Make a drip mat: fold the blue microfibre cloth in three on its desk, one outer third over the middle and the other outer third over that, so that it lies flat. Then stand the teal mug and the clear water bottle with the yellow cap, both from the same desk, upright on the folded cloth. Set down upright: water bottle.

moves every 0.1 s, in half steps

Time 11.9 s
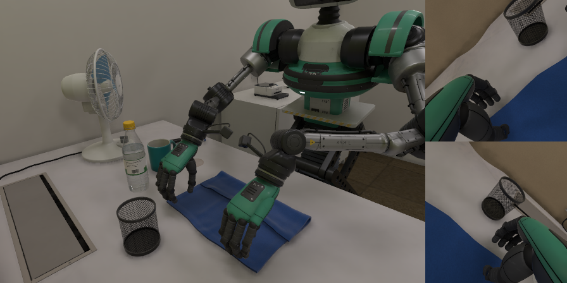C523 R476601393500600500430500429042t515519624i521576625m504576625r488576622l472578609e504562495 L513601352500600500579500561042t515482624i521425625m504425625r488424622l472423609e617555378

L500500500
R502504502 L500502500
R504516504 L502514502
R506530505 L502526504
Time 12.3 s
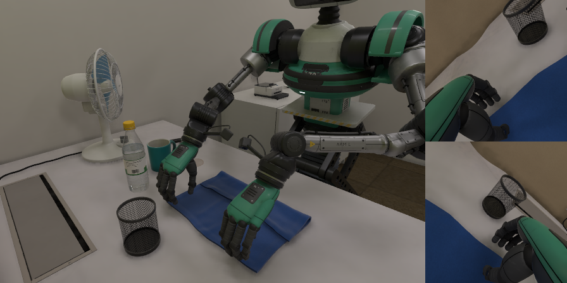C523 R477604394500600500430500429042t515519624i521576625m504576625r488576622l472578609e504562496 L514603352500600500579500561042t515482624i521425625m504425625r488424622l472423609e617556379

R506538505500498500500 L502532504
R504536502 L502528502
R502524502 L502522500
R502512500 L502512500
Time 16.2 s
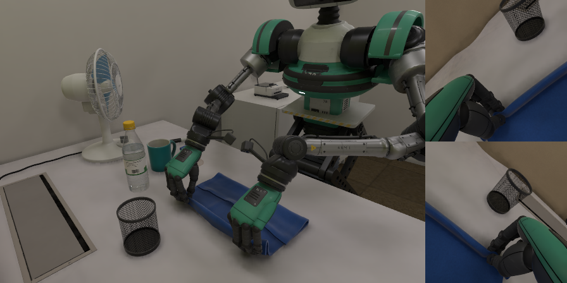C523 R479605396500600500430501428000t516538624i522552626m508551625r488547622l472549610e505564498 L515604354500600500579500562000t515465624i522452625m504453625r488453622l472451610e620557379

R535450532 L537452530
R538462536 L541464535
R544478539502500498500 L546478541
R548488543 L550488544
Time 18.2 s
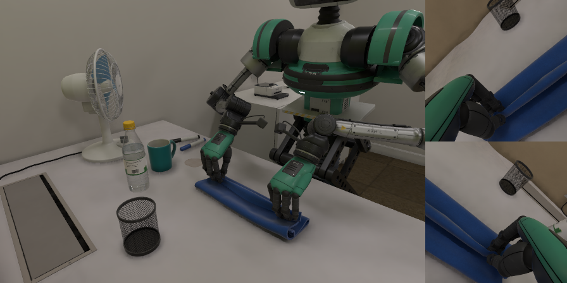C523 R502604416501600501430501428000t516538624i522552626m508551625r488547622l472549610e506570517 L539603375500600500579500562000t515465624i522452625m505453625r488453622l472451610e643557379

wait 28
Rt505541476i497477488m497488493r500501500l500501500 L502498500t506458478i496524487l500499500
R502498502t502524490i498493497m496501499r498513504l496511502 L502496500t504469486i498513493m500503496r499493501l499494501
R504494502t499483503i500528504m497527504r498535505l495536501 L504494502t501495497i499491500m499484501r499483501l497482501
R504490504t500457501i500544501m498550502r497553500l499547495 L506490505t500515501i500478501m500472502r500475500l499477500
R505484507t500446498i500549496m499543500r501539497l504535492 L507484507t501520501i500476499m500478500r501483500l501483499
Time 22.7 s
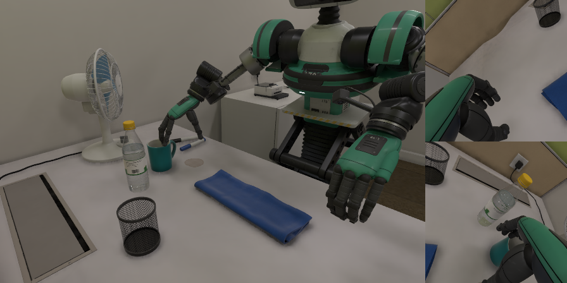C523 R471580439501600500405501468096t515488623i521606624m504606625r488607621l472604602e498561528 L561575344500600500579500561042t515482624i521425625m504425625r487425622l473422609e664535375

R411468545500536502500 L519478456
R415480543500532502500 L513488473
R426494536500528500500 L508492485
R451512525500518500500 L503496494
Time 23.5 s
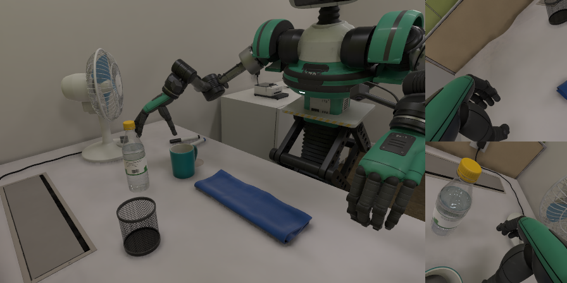C523 R451579449500600500400500494096t515488623i521606624m504606625r488607621l472604602e497558529 L564571337500600500579500562042t515482624i521425625m504425625r487425622l473422609e665532375

hold
R511500495
R521500488500502500500
R538500480
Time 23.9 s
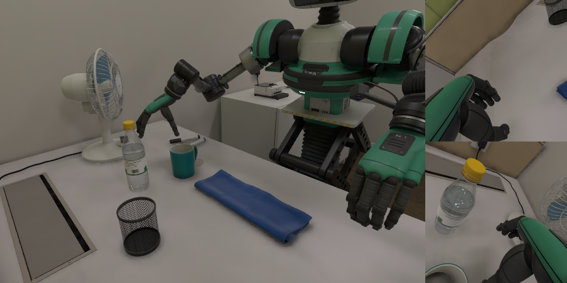C523 R453579448500600500400500495096t515488623i521606624m504606625r488607621l472604602e497559528 L564571337500600500579500562042t515482624i521425625m504425625r487425622l473422609e665532375

R553500474
R562500468e503508474
R562500466
R558498470
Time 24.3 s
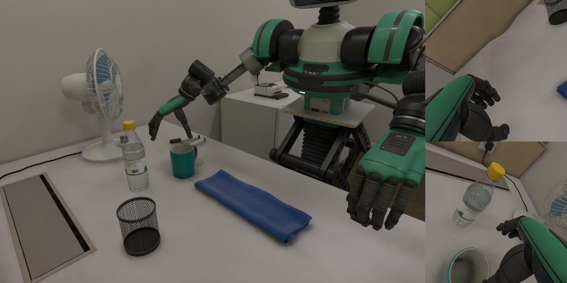C523 R466580441499600500400499495096t515488623i521606624m504606625r488607621l472604602e498561523 L564572337500600500579500562042t515482624i521425625m504425625r487425622l473422609e665533375

R551498473500500498500
R536500482
R521500488
R511500495
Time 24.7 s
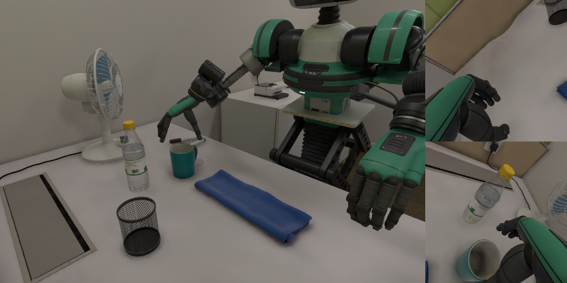C523 R472579438500600500400500495096t515488623i521606624m504606625r488607621l472604602e499563519 L564571337500600500579500562042t515482624i521425625m504425625r487425622l473422609e665533375

hold
hold
hold
R502518500
R504538502
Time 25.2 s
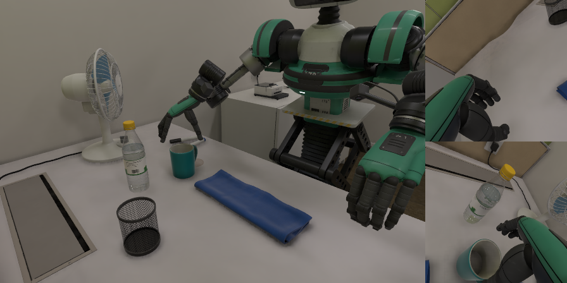C523 R473580438500600500400500495096t515488623i521606624m504606625r488607621l472604602e500563519 L564571337500600500579500562042t515482624i521425625m504425625r487425622l473422609e665532375

R504552502
R502554500
R502548500
R502538500
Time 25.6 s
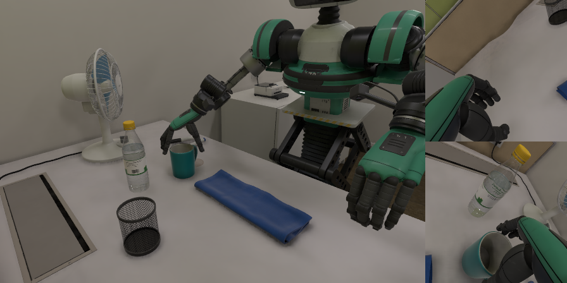C523 R473591438500600500400500495096t515488623i521606624m504606625r488607621l472604602e502566522 L564572337500600500579500562042t515482624i521425625m504425625r487425622l473422609e665533375

R500520500
R500508500
hold
hold
Rt500508501m500497500r500497500l500498501
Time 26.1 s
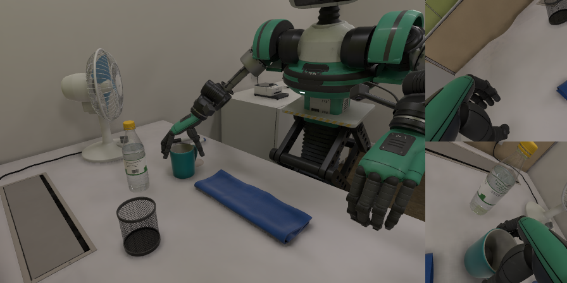C523 R473594438500600500400500495096t515488623i521606624m504606625r488607621l472604602e503567522 L564571337500600500579500562042t515482624i521425625m504425625r487425622l473422609e665532375

Rt500513501m500492500r500491500l500494503
Rt499515501m500488500r500488500l500492504
Rt499513500m500488500r500488500
Rt500513500m500488500r500488500l500495502
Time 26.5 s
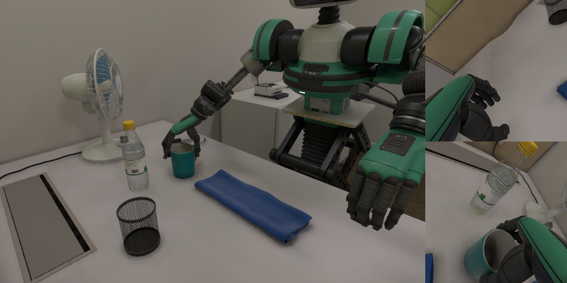C523 R473594438500600500400500495080t515505624i521606624m504594625r488592622l472596607e503567522 L564572337500600500579500562042t515482624i521425625m504425625r487425622l473422609e665533375

Rt500504500i500497501m499500500r500502500l500501500
Rt501520499i500488503m500496500
Rt502537494i499479504m500491499
Rt503544490i499477504m501486499
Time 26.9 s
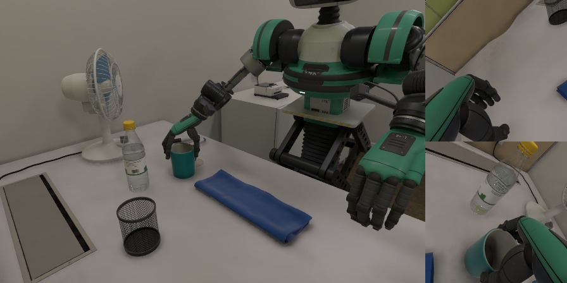C523 R473594438500600500400500495073t515509624i521599626m504595625r488595622l472597606e503567522 L564571337499600500579500562042t515482624i521425625m504425625r487425622l473422609e665533375

Ri499481503m501485499
R500496500t503547487i499477502m501481498r500495500l500495502
R500482500
R500464500t503547486i499479502
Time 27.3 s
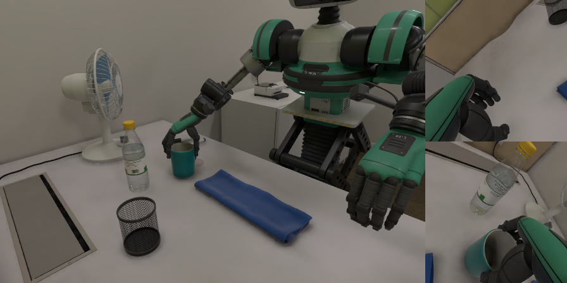C523 R473592438500600500400500495071t515509625i521595626m504594625r488591622l472593608e503567522 L564572337500600500579500562042t515482624i521425625m504425625r487425622l473422609e665533375

R507440493e484482482
R520430482
R543442460500498500500
R563464438e498488429
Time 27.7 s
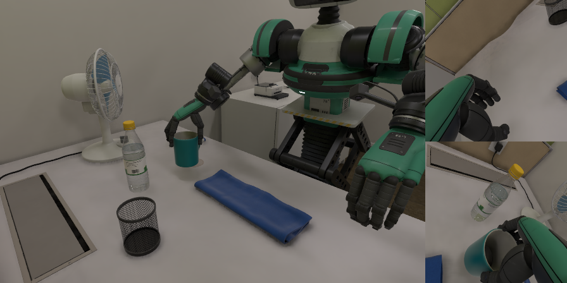C523 R479581433500600500400500494071t515509625i521596626m504594625r488591622l472592608e501564515 L564571337500600500579500562042t515482624i521425625m504425625r487425622l473422609e665532375

R575482424e474452427
R579490420e460422427
R577496424e468420422
R579496424i499482502m501481498e491434415
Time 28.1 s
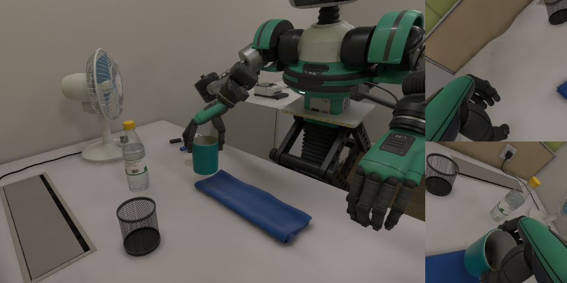C523 R495579417500600500400500494071t515509625i521596626m504594625r488591622l472592608e496552499 L564572337500600500579500562042t515482624i521425625m504425625r487425622l473422609e665533375

R579494422e510446411
R579492422e524456408
R579494422e536464409
R581496422e542458410
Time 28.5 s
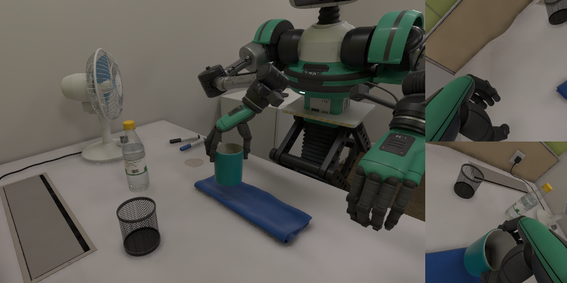C523 R512579401500600500400500495071t515509625i521596626m504594625r488591622l472592608e500543481 L564572337500600500579500562042t515482624i521425625m504425625r487425622l473422609e665533375

R581494420e548444413
R579494422e555436415
R577498424e563436422
R570508431500500500500e568446431
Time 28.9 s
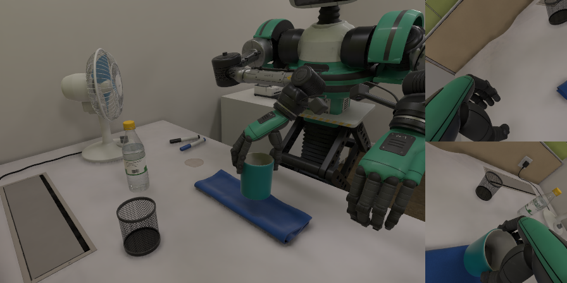C523 R528579385500600500400500495071t515509625i521596626m504594625r488591622l472592608e512531464 L564572337500600500579500562042t515482624i521425625m504425625r487425622l473422609e665532375

R547530453e555478454
R525548475 L500498500
R507548493
R502536500
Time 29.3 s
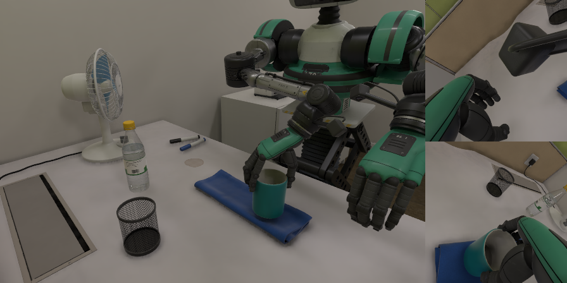C523 R533588380500600500400500495071t515509625i521596626m504594625r488591622l472592608e521530457 L564572337500600500579500562042t515482624i521425625m504425625r487425622l473422609e665533375

R500524502
R502518500
R500510500
hold
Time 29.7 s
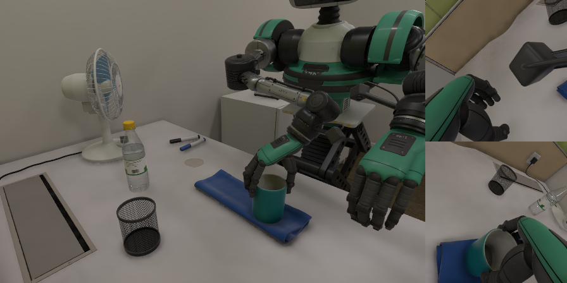C523 R533591380500600500400500494071t515509625i522596626m504594625r488591622l472592608e521532457 L564571337499600500579500562042t515482624i521425625m504425625r487425622l473422609e665532375

hold
Rt501525497i499491502m500490500
R500500500t500501500i500499500m500500501
R500496500t500499500i500500501m500501500r500501500l500501500
R500490500t500499500i500500501m500502500r500502500l500502499
R502482502t500499500i500501500m500502500r500503500l500503499
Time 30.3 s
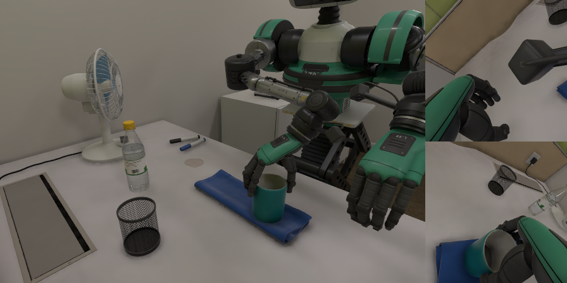C523 R533590380500600500400500495078t515505625i522600626m504596626r488592622l472593608e521532457 L564572337500600500579500562042t515482624i521425625m504425625r487425622l473422609e665533375

R500470502i500501500m500503500r500504500l500503499
R500446504t500494499i500504499m500508500r500508500l500507497
R495428512498500500500t501484499i500507498m500509500r500511500l500508496e477462508
R477438542490500501500t500482498r500508500l500508496e440460536
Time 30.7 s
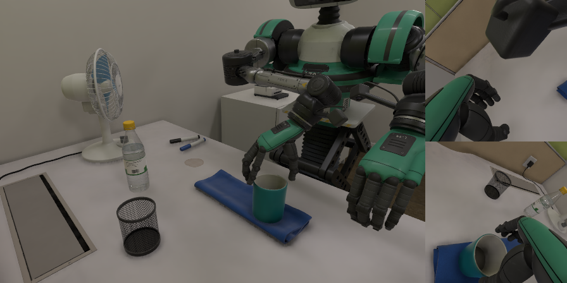C523 R533580380500600499400500494092t515497624i522603625m504604626r488601622l472599605e519527458 L564572337499600500579500562042t515482624i521425625m504425625r487425622l473422609e665533375

R458460574482502500500t500490498r500506500e406462570
R445480599476502499500e393470597
R442488606474502497500t500500501e401484612
R438494604474502497500e412496623
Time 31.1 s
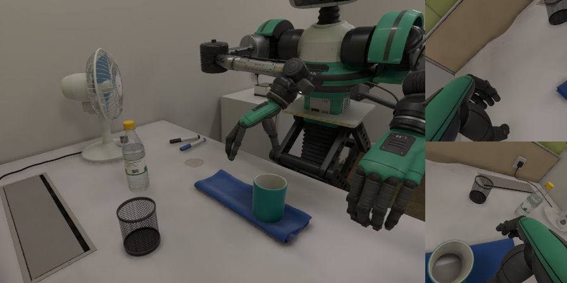C523 R522574397500599483400499495096t515487622i522605624m504606626r487607622l472604602e499521475 L564571337499600500579500562042t515482624i521425625m504425625r487425622l473422609e665532375

R433494597474502499500e428502631
R424494590476502499500e441502638
R415492581476502499500
R406496570474502497500
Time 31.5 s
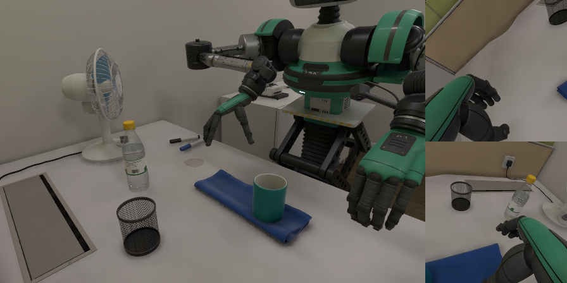C523 R507572415500594465400499497096t515487623i522605624m504606626r487607622l472604602e486522503 L564571337499600500579500562042t515482624i521425625m504425625r487425622l473422609e665532375

R399494560474502499500
R396492551476502499500
R396494547476502499500
R394494547476502499500
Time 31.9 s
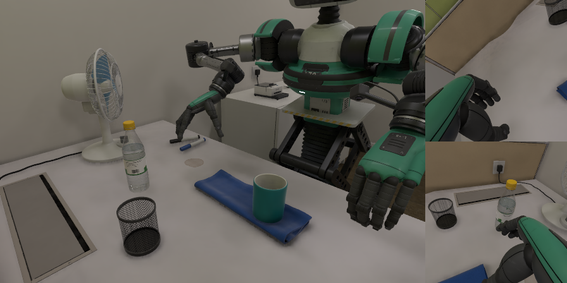C523 R488571424501587451400500498096t515487623i522605624m504606626r487607622l472604602e484523531 L564571337499600500579500562042t515482624i521425625m504425625r487425622l473422609e665532375

R394494547474502501500
R392494547474504501500
R392494547474504499500
R394494547476502499500
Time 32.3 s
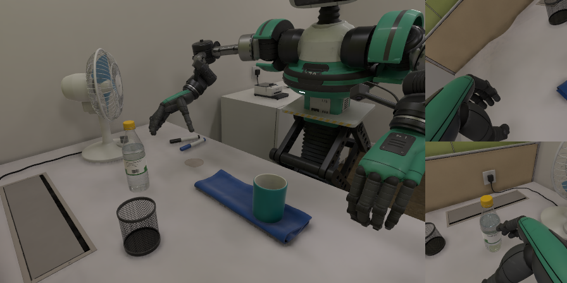C523 R463570434500576434400500500096t515487623i522605624m504606626r487607622l472604602e490523550 L564571337499600500579500562042t515482624i521425625m504425625r487425622l473422609e665532375

R395494545476502499500
R400500535476502499500
R409506520478502500500
R440516498486502500500e492502485
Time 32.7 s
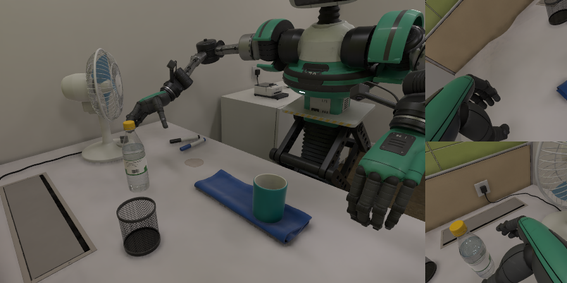C523 R443569440500564423400500500096t515487623i522605624m504606626r487607622l472604602e493523556 L564571337499600500579500562042t515482624i521425625m504425625r487425622l473422609e665532375

R472518479
R492512477498502500500
hold
hold
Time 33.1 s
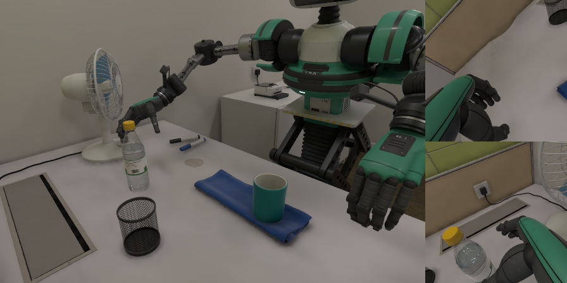C523 R439572437499562421400500501096t515487623i522605624m504606626r487607622l472605602e491523553 L564572337500600500579500562042t515482624i521425625m504425625r487425622l473422609e665532375

hold
R502504484
R501510468
R503516454
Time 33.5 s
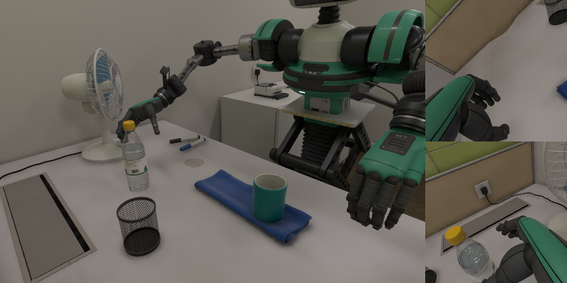C523 R439573434499562421400500501096t515487623i522605624m504606626r487607622l472605602e490524550 L564571337500600500579500562042t515482624i521425625m504425625r487425622l473422609e665532375

R502518448
R502518446
R499514450
R499510458
